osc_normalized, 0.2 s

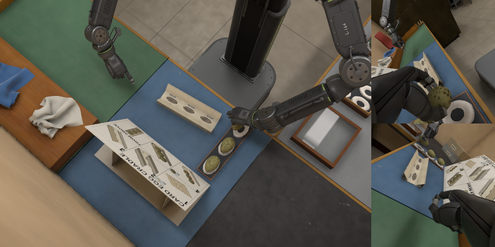R 553 -201 93, 0 0 -100, 24 97 0, 0, tips 27 66 79, 24 92 102, 5 34 54, -8 32 49, -18 31 46. L 407 259 88, 0 0 -100, -15 99 0, 39, tips 13 -12 105, 20 -64 105, 5 -64 105, -9 -35 47, -18 -35 43. Base. Camera 890 391 1419, -24 -20 -95, -64 77 1

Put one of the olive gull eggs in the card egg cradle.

[0.000, 0.000, 0.000, 0.000, 0.000, 0.000, 1.00, 0.000, 0.000, 0.000, 0.000, 0.000, 0.000, 0.000, 0.000, 0.000, 0.000, 0.000, 0.000, 0.000, 0.000, 0.000, 0.036, -0.094, 0.006, 0.009, 0.007, 0.149, 0.39, 0.000, 0.000, 0.000, 0.000, 0.000, 0.000, 0.000, 0.000, 0.000, 0.000, 0.000, 0.000, 0.000, 0.000, 0.000, 0.000, 0.000, 0.000]
